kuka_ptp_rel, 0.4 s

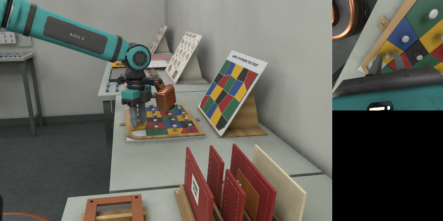R joints -35 -5 117 0 68 57, 487 303 29, 0 1 -100, 37 93 1, 32. Camera 744 -624 383, -16 94 -31, 99 17 -1

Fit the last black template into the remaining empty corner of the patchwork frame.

PTP_REL {A1 -4.14, A2 1.65, A3 -5.20, A4 -0.03, A5 3.56, A6 4.16}
